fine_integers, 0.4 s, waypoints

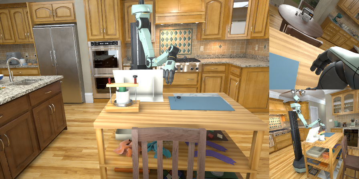R 629 138 179, 0 -1 -100, 83 -56 0, 48, tips 19 23 148, 31 90 150, 8 90 150, -13 48 80. Base. Camera 1943 -246 496, -96 7 -27, 9 100 -3
62939,13824,17893,27671,14721,-57,4757,1921,2307,14826,3088,8957,14972,843,8991,14962,-1338,4843,8004,0,0,0

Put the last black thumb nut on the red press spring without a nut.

55955,23290,6268,24666,19480,-23,4785,1932,2282,14827,3105,8931,14948,841,8996,14958,-1336,4843,8016,-1,0,-3
